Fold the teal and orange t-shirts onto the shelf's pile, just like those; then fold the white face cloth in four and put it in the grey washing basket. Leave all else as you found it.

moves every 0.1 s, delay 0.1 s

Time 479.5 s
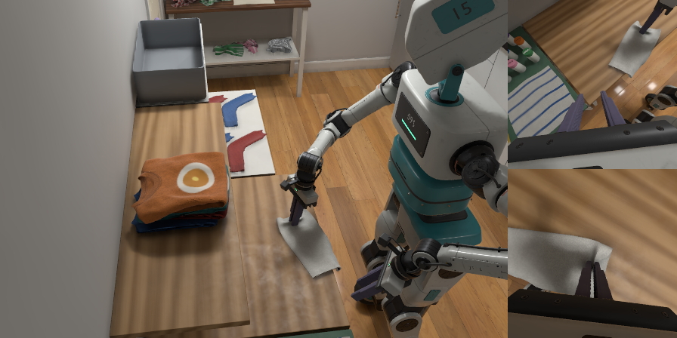C541 R536807534487599494457500590014e579750604 L573774441455587523545500589040e662683392

hold
hold
R500501500500500500510
R499502502
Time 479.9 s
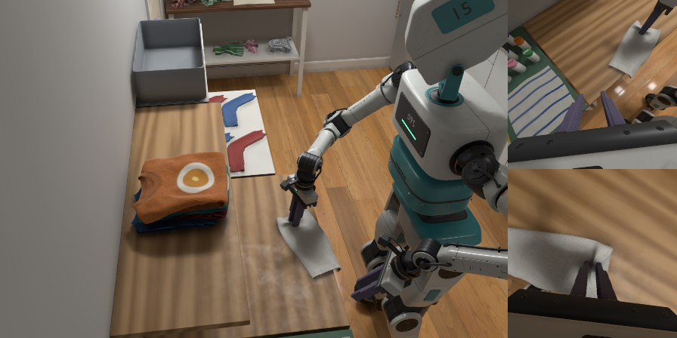C541 R536807534487599494457500590026e579750604 L573774441455587523545500589040e662683392

R499503504500500499510
R498503505500500498500
R498502505500500498504
R497501506501500497500
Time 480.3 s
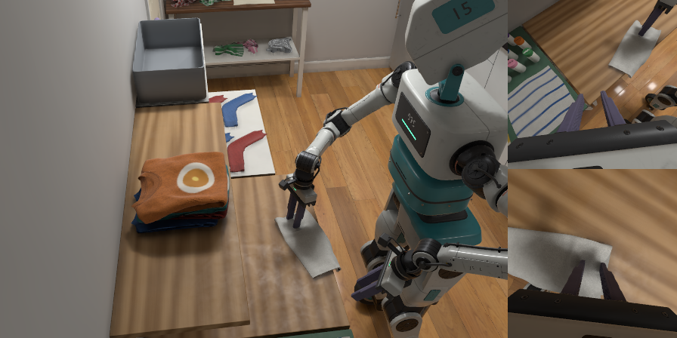C541 R536807535489599493457502590039e579750605 L573774441455587523545500589040e662683392

R497501506501500497504
R497500506499500497500
R497499506499500496504
R497499505499500496500
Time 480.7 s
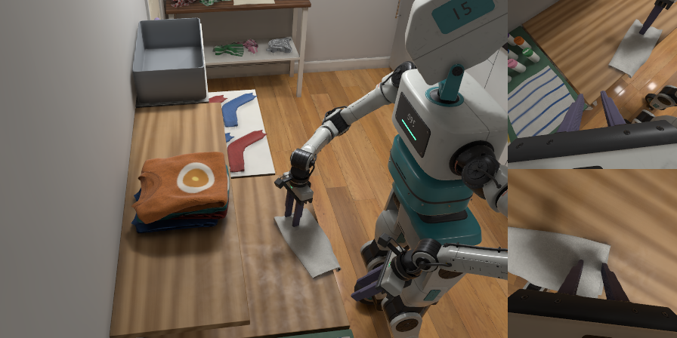C541 R535807538494600493457504590047e578748605 L573774441455587523545500589040e662683392

R497498504498499496500
R497498504498500496500
R498499503499500496500
R499500502
